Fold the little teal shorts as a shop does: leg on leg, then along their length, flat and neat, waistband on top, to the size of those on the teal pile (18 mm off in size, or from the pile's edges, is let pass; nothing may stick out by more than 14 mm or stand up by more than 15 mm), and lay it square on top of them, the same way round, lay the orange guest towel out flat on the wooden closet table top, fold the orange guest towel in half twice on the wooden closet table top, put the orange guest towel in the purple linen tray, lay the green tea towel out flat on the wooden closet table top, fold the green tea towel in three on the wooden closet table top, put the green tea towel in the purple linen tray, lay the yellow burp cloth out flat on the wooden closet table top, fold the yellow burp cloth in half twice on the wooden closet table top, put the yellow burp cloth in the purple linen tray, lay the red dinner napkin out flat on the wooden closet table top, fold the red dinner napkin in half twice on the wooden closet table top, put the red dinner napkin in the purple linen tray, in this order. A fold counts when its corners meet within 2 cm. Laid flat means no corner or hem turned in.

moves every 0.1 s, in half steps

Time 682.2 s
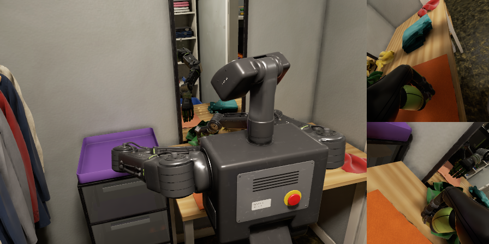C523 R516679580493599512453486587000t514544623i521551626m504548624r488551622l472553609e583616500 L536683488500600500421500439000t513451621i521450625m504451625r487449622l473447609e443624459

hold
L502498496
hold
R504496495502496499500t502510496i499491496m500498499 L512496496500502500500t506479488i498516492m501507496r500499500e510494510
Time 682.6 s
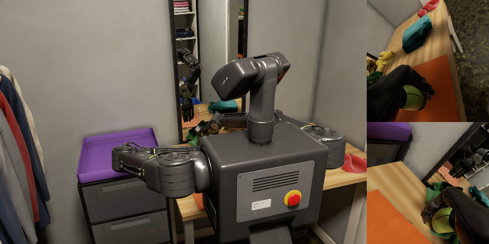C523 R516679580493599512453486587000t514544623i521551626m504548624r488551622l472553609e583616500 L537683488500600500421500439000t513451621i521450625m503451625r487449622l473447609e443624459

R506492491502490499500t503513495i499490496 L532496494500506500500t504491496i499508496m501502498r500497500l500497500e525494521
R512486486500482497500t502511496i499492497m500499500 L559494489500512500500t502509502i500494500m500492501r500492500l500494500
R520478483500474497500t502504498i499497498m500503500r500503500l500503500 L584494486501516502500t502516503i500490501r500492500l499492500
R526478481500468497500t501493501i500505500m500508501r500507500l500506500 L593492484500518503500t501519504i500489501m500487502r500489500l500489500
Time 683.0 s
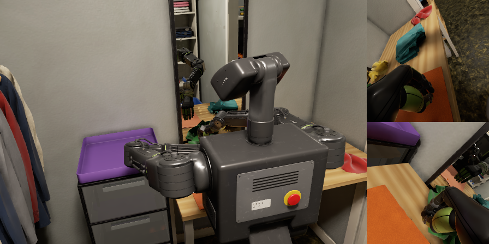C523 R518677578494599512440487579000t514544623i521552626m504550624r488552621l473555609e589615501 L551682486500600500415500447002t515460623i522443626m503444625r487441622l472440609e452624466

R527480483500466497500t501490501i500510501r500508500l500506500e540494503 L590490484498520501500t501514502i499491500m500491500r500493500l500493500
R526484481499466496500t501490501i500508500m500508501r500507500l500507500 L583488484500520500500t500510501i499491500m501490500r500492500l500491500
R526484481501466494500m500506501l500505500 L574490483502520499500t500506500
R527486480502466496500t500495500i500503499m500506500r500504500l500505500 L564490486502520499500t500508500i500493500m500492500r500493500l500492500
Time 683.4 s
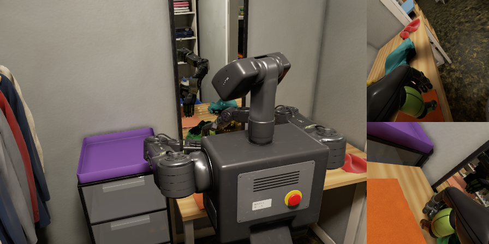C523 R524674574494599511421489561011t515534624i521561625m504560626r488561621l473563609e598614502 L568680483499600500408499460026t515473625i521432626m504432626r487432622l472430609e468624473

R530488480502466496500 L552494489500520500500m500495500r500495500e549486516
R533492484500466497500t500496500i500504500m500504500r500504500l500504500 L539496492500518500500t500508500i500493500m500493500r500493500l500493500
R533494484500466497500 L525496494500518500500t500505500
R535496484502468496500t500496500i500504500m500504500r500504500l500504500 L511496495500514500500
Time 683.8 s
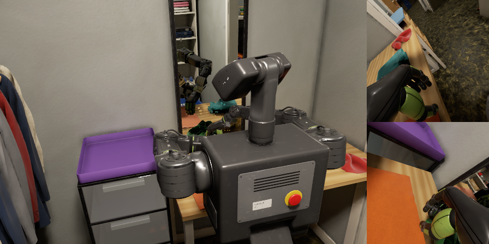C523 R531672571493599510409490539020t515530624i521565625m504564625r488565621l473567609e604617502 L576680482498600500404498473041t515481624i521425626m504425626r487425622l472422609e477622476

R534498482504468495500r500503500l500503500 L502496496
R537500483504466495500t500495500i500504500m500505500r500505500l500505500
R540502483503466498500l500503500
R544504483503468498500t500495500i500505500m500505500r500505500l500504500
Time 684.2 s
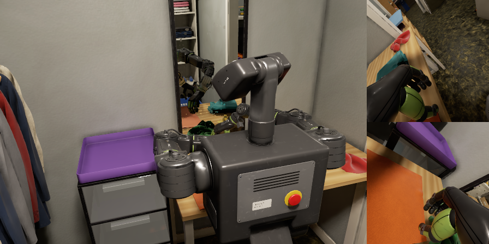C523 R540673568493599511402491516029t515525624i521569625m504569625r488570621l473572609e609619501 L576679482499600500403498475042t515481624i521425626m504424626r487424622l472422609e477621476

R547506483503468498500i500503500r500503500l500503500
R548508485503466498500t500495501i500505500m500504500r500504500l500505500
R549510486505466496500i500503500
R546508489505470496500t500496500i500503500m500503500r500503500l500503500
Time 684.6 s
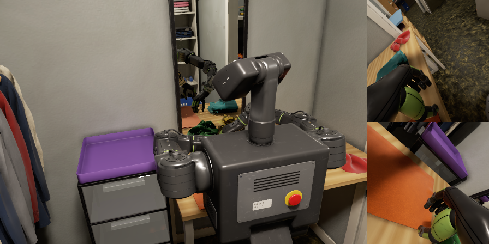C523 R551675566492599513401493491039t515520625i521574625m504574625r488574621l473577609e613621500 L576680482498600500403498475042t515481624i521425626m504424626r487424622l472422609e477621476

R537508490502478496500t500498500
R521504492502486499500l500501500
R508500494500494500500
R500498497
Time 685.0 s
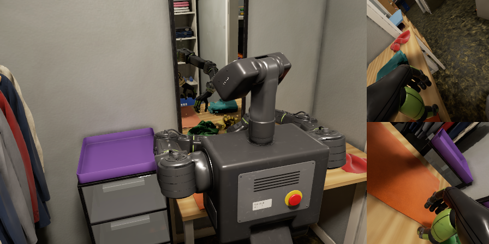C523 R555676565491599513402494482042t515518625i521575625m504575625r488576621l473578609e613622499 L576680482498600500403498475042t515481624i521425626m504424626r487424622l472422609e477621476

hold
hold
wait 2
R498498497 L496498495
hold
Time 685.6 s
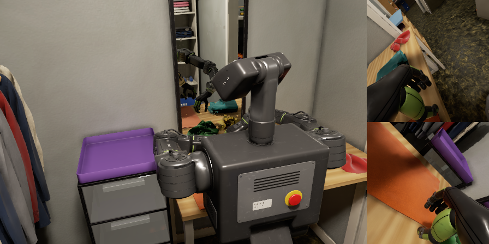C523 R555676565491599513402494482042t515518625i521575625m504575625r488576621l473578609e613622499 L575680482498600500403498475042t515481624i521425626m504424626r487424622l472422609e477621476

L496500498
R499498498
hold
B501500500
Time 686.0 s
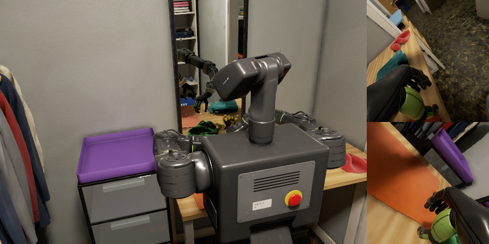C523 R555677565492599513402494482042t515518625i521575625m504575625r488576621l473578609e612622499 L575680482498600500403498475042t515481624i521425626m504424626r487424622l472422609e477621476

B508502501
B519505501
B527508502
R494502505499500498500 B528508502
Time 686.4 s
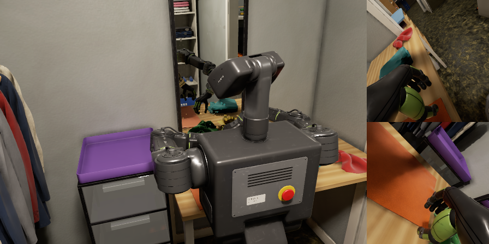C523 R550676573491599513402494482042t515518625i521575625m504575625r488576621l473578609e608622506 L571680489498600500403498474042t515481624i521425626m504424626r487424622l472422609e473621482

B520506501
L502496493
hold
hold
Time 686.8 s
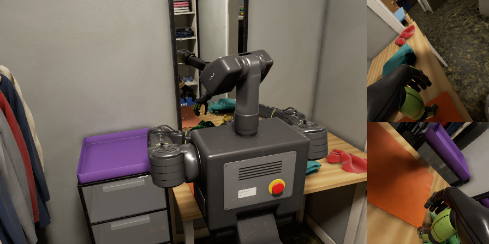C523 R548676576492599513402494482042t515518625i521575625m504575625r488576621l473578609e607622511 L569679492498600500403498474042t515481624i521425626m504424626r487424622l472422609e471621487

hold
hold
hold
hold
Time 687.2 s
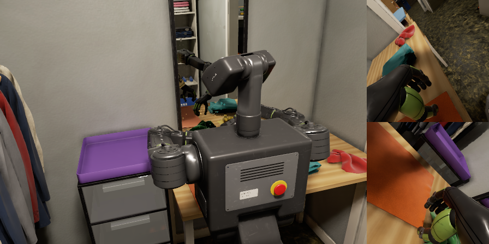C523 R548677576492599512402494482042t515518625i521575625m504575625r488576621l473578609e606622511 L569680493499600499403499474042t515481624i521425626m504424626r487424622l472422609e471621486

hold
hold
hold
R494520502499500498500 L499512498
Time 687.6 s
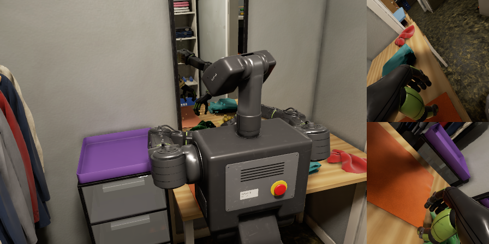C523 R548677576492599513402494482042t515518625i521575625m504575625r488576621l473578609e606622510 L569680492498600500403498474042t515481624i521425626m504424626r487424622l472422609e471621486

R488542507496500498500 L499528498
R488552507496500498500 L498536497
R491548504497500500500 L498536497500502500500
R496538498 L499532496
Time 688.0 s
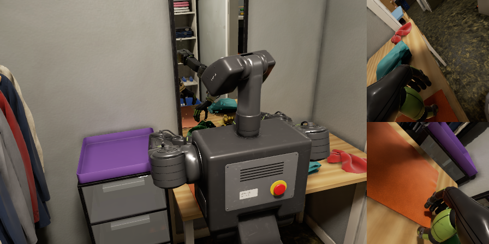C523 R546688578492599509402494482042t515518625i521575625m504575625r488576621l473578609e593625511 L569688492498600499403498475042t515481624i521425626m504424626r487424622l472422609e471626485

R498526494 L499526496
R499516496e446498497 L499518496
R498512494e442494498 L499516496
R496506491e476498498 L499510498
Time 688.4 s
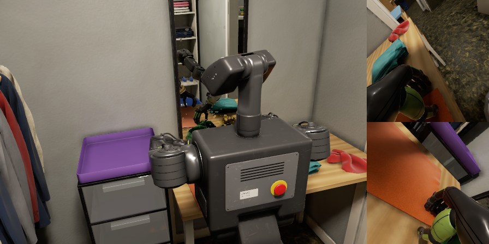C523 R546692578492599510402494482042t515517625i521575625m504575625r488576621l473578609e583625510 L569692492498600499403498475042t514482624i521425626m504424626r487424622l472422609e472629484

R499506491500500497500e512508499
Re517510500 L500506500
Rt502502500
Rt502503500 Lt501499500i500500499m500501499l500501500
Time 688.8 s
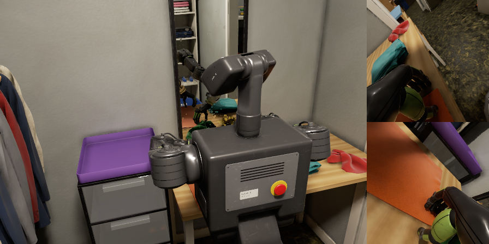C523 R546692578493599510402495482043t514517624i521575625m504575625r488576621l473578609e585626510 L570692492498600499403498475043t514482624i521425625m504425625r487424622l472422609e472629485

hold
Rt502504500i500499500m500499500r500494500l500494500 Lt501496500i500503500m500501500r500507500l500507500
Rt502509499i500496500m500498500 L496504498t501488499i500506500m500502500
Rt502514498i500494499m500496499 L495504496t500495500i500503500m500504500r500504500l500503500
R497504492t502519497i500492499m500495499r500498500l500498500 L493504498t500498500m500501500r500502500l500502500
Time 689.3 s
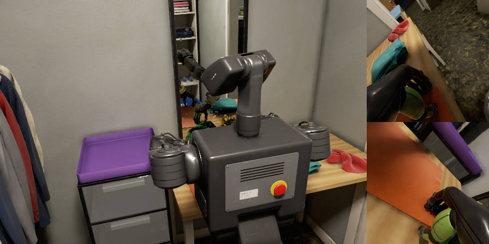C523 R546692578494599510402495482035t514522624i521572625m504573625r488570621l473572609e585626510 L569692492498600499403498475035t515478624i521430625m504427625r487431622l472428609e472629485

R495504494t502513498i500493499m500496499r500498500l500498500e490502500 L493506498t501490498i500505499m500503499r500503500l500503500
R495502494t501511497i500492499m500495499r500496500l500496500 L492506496t500497500i500504500m500504500r500502500l500502500
R494502495t501507498i500492499m500495500r500495500l500495500 L489504495t500501501r500503500l500503500
R495502494t500506499m500496500r500496500 L490504497t500504501i500502501m500503501
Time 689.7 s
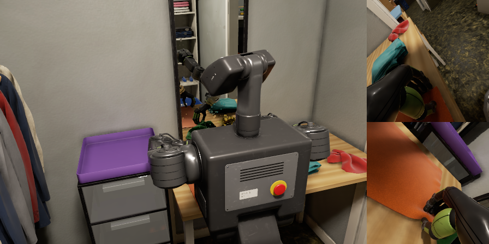C523 R544692577493599510402495481012t516538621i521564624m504567624r488566621l473568609e583626510 L568692491498600499403498475026t515473623i521433625m504431625r487433622l472431609e471629484

R496502495t500504499i500495499m500496500r500497500l500496500 L490506497i500503500m500504500r500504500l500504500
R496502495t500504499i500495499m500497500r500497500l500497500 L490506497i500504500m500504500
R494500495t500504499m500497500r500497500l500497500 L488506497i500505500m500505500r500505500l500505500
R494500495t500504499i500496499m500498500r500497500l500497500e479498498 L488506497m500504500
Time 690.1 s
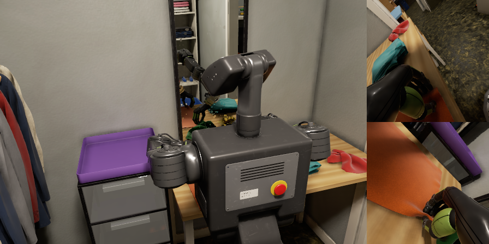C523 R543692577493599510402495482005t516541621i521560623m504562624r488562622l473564609e583626510 L567692491498600500403498475022t515473623i521437625m504436625r487437622l472435609e469629484

R494500495t500504499i500496500m500498500r500497500e482498499 L488504497i500505500m500505500r500505500l500505500
R494500495t500504499m500498500l500498500e504504499 L488504497i500504500m500505500
R496500495t500505499e513506501 L490504497i500505500m500505500r500505500l500506500
R498502494i500496499m500498500r500498500l500498500e494502499 L492504496i500505500m500505500r500506500l500506500
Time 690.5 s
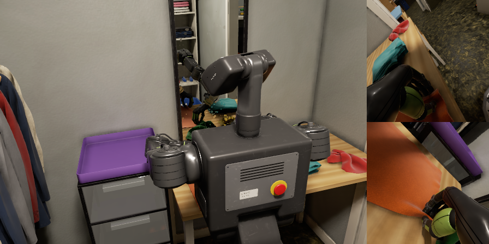C523 R542692577493599510402495482003t516541621i521558624m504560624r488559621l473561609e582626510 L566692491498600500403498475017t515473623i521442626m504442625r487443622l472441609e468629484

R496502495t501507498m500498500l500498500e486500498 Li500505500m500505500r500506500l500506500
Rm500498500r500498500e492502499 Li500506500m500505500r500506500l500506500
Ri499495499m500498500l500499500 Li500506500m500505500r500506500l500506500
Rr500499500l500499500 Li500507499m500505500
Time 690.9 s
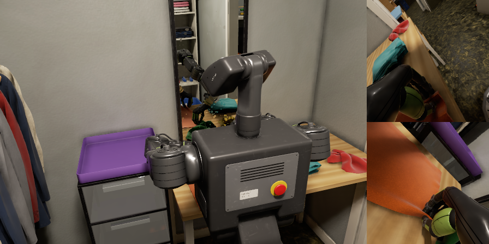C523 R542692577493599510402495482002t516541621i521558624m504559624r488557622l473559609e580625510 L565692491498600500403498475012t514475624i521447626m504448625r487450622l472448610e468629484

Rt500507498r500499500 Li500506498m500505500
Rt501508498i500494499m500498500r500499500l500499500 Lt501491499i499507498m500502499
Ri500494498r500499500l500499500 Lt502477494i498512495m500504497
Rt501509497r500499500l500498500 Lt504465488i497518491m500507495
